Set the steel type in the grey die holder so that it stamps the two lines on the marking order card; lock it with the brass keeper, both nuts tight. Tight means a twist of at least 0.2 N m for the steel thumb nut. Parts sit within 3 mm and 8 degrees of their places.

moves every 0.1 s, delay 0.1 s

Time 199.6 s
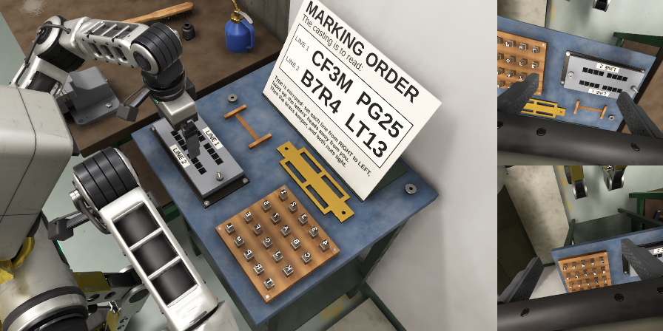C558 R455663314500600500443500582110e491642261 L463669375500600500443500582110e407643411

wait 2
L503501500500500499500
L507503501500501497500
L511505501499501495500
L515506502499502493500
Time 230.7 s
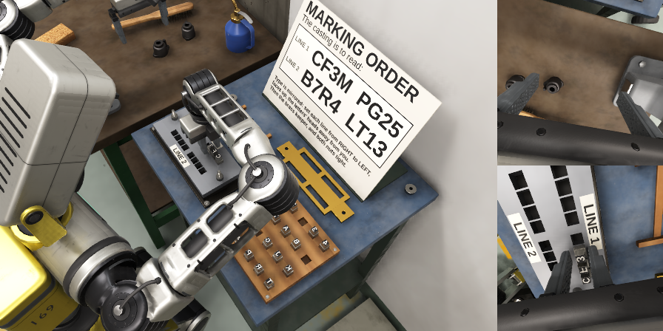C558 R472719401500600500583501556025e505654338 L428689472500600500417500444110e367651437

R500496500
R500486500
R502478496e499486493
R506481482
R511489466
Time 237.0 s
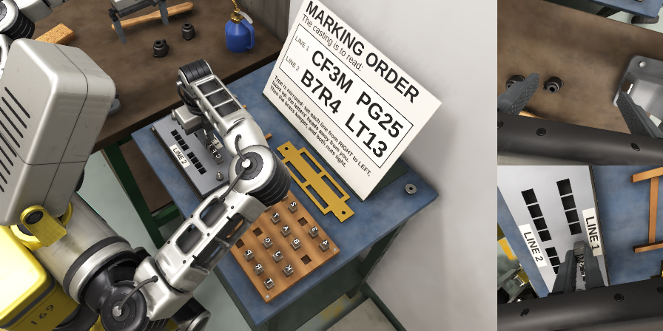C558 R470716405499600500583501556012e501652340 L428689472500600500417500444110e367651437

R500505500
R500505499
R501506499
R501504500
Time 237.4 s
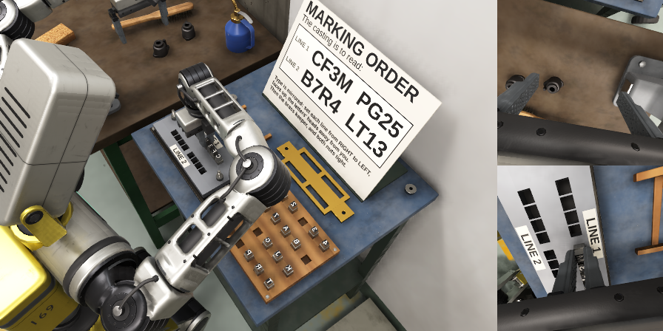C558 R470718405500600500583500556012e502653341 L428689472500600500417500444110e367651437

hold
hold
R501501499500500499514
R501501499500500500513
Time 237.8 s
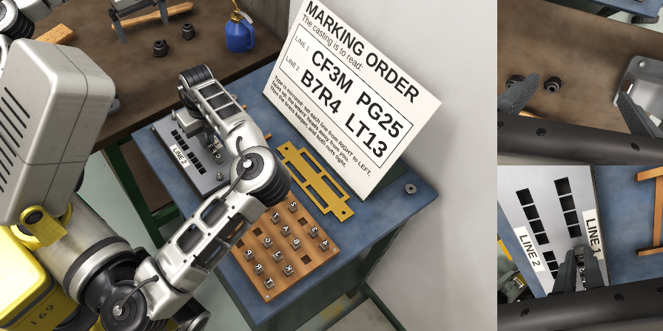C558 R470719405500600500583501556017e502653341 L428689472500600500417500444110e367651437

R500500500
R499500501500500500500
R499495501
R499484500
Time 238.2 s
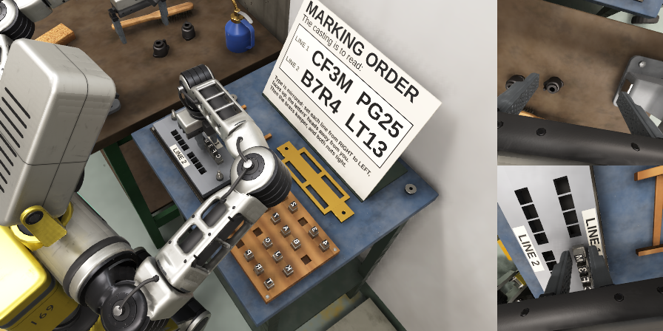C558 R470719405500600500583500556025e502653341 L428689472500600500417500444110e367651437

R502478494
R507482481
R512490467
R515496459
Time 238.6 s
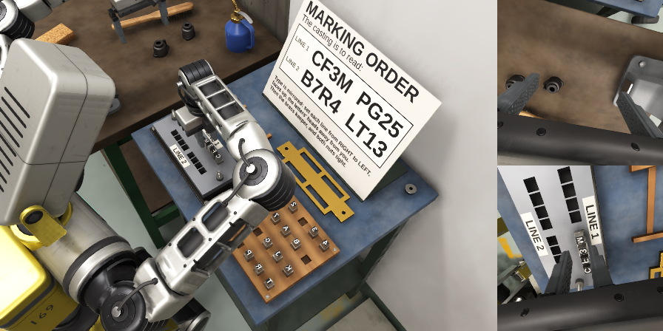C558 R472712399500600500583500556025e503650337 L428689472500600500417500444110e367651437

R516500455
R517502454e520497456
R517503454e517498455
R516503454
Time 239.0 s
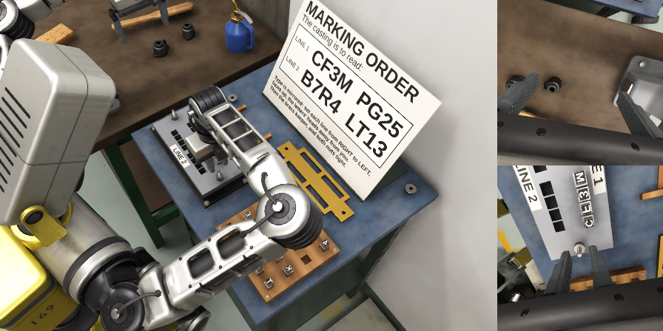C558 R478711383500600500583500556025e513648320 L428689472500600500417500444110e367651437

R516502455
R516501455
R516501455
R516502455
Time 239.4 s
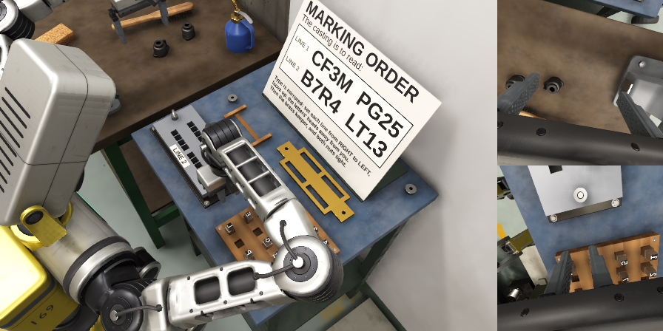C558 R485712364500600500583500556025e519650300 L428689472500600500417500444110e367651437

R516502455
R517501454e497517446
R516504457
R513513464
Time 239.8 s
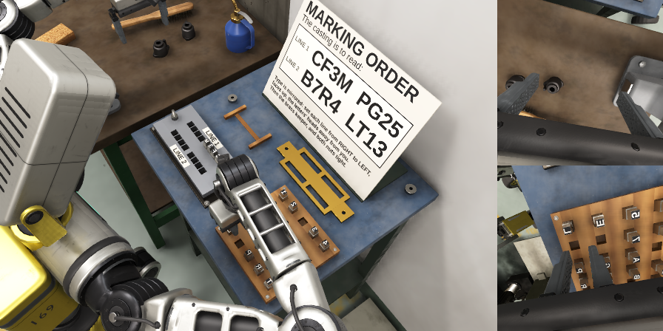C558 R492713345500600500583500556025e520657278 L428689472500600500417500444110e367651437

R509516475
R505510488
R502503497
hold
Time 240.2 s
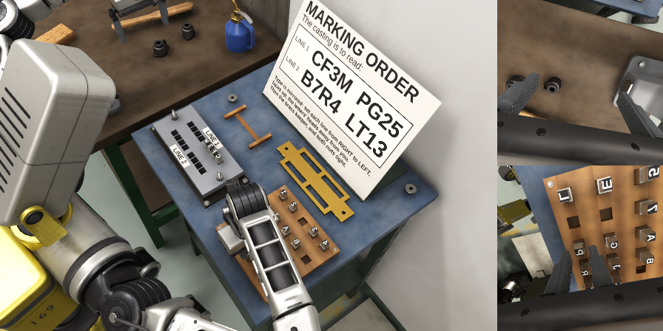C558 R496718334500600500583500556025e518665265 L428689472500600500417500444110e367651437

hold
R499506500
R499512499
R500512499
R500508500
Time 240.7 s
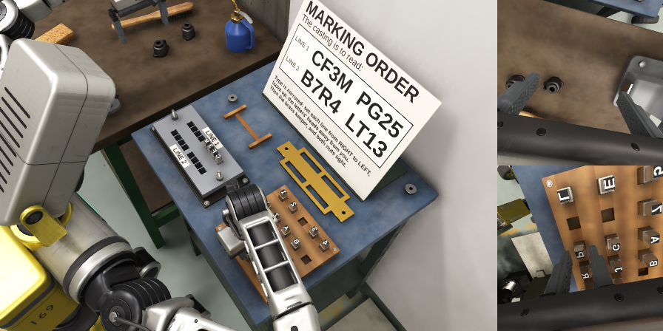C558 R496720333500600500583500556025e518666265 L428689472500600500417500444110e367651437

R500504500
R500501500
hold
R500499500500500500475
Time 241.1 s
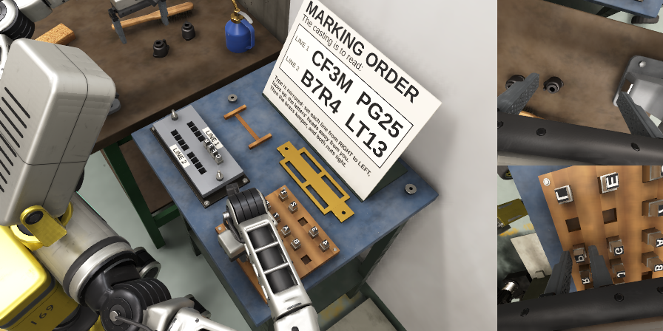C558 R496722333500600500583500556025e518667265 L428689472500600500417500444110e367651437

hold
R500500500
hold
R500498500
R500490500
